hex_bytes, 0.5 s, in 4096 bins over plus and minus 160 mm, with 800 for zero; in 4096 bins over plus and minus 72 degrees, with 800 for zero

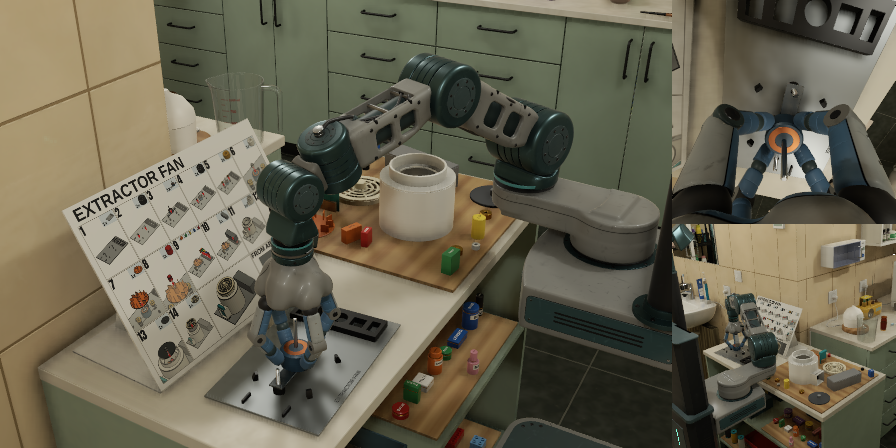R -70 749 1000, -1 100 0, 52 0 -85, 41, tips 0 -29 157, 30 0 157, 0 31 157, -31 0 157. Base. Camera 797, -1 47 88, 100 1 0

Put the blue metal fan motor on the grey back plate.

8037F983C800800800D638007F18048087F37FD8007FF7F3800800800800800800
